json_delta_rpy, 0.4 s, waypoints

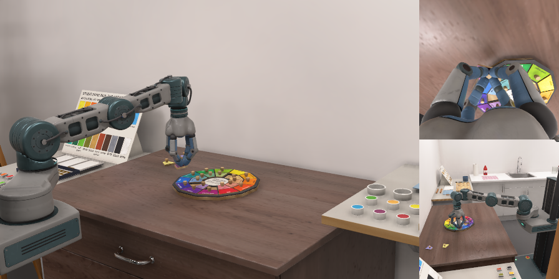R 717 14 916, 1 -1 -100, 13 -99 1, 8, tips 0 -14 156, 14 0 155, 0 13 155, -13 0 156. Base. Camera -853 -1314 1508, 77 59 -25, 60 -80 -5

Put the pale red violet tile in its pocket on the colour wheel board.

{"arm": {"position": {"x": -41.2, "y": -109.3, "z": 1.6}, "rotation": {"roll": 0.4, "pitch": 0.4, "yaw": 35.8}, "grip": 0.00, "thumb": {"thumb_x": 0.0, "thumb_y": 6.8, "thumb_z": -2.9}, "index": {"index_x": -9.8, "index_y": -1.0, "index_z": -5.1}, "middle": {"middle_x": 0.0, "middle_y": -9.7, "middle_z": -4.9}, "ring": {"ring_x": 11.0, "ring_y": -1.0, "ring_z": -5.0}}}
